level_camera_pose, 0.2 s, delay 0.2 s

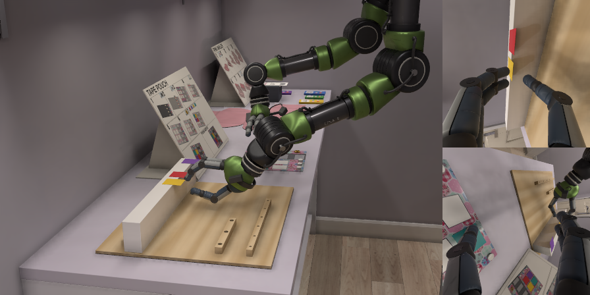R 100 481 1567, -9 59 -80, -32 -78 -54, 126, tips 0 -75 146, 12 74 147, -12 74 147. L -79 483 1281, -94 26 22, 26 96 -6, 22, tips 0 20 146, 12 -19 147, -12 -19 146. Base. Camera 562, -1 29 96, 100 3 0
R525620642491559420468422446126t500500500i500500500m500500500 L480621570406526522526596494022t500500500i500500500m500500500 B500500500

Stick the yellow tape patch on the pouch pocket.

Ri500500499m500499500
